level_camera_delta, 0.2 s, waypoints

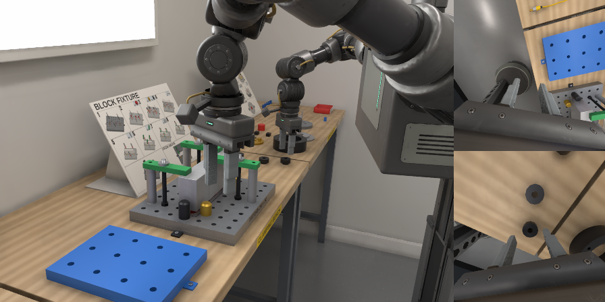R 225 455 1410, 0 100 0, -33 0 94, 55. L -5 273 652, 0 100 0, -64 0 76, 39. Base. Camera 514, 1 32 95, 100 -3 0

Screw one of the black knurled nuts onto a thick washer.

R500500501500500500500 L501500500500500500500 B500500500
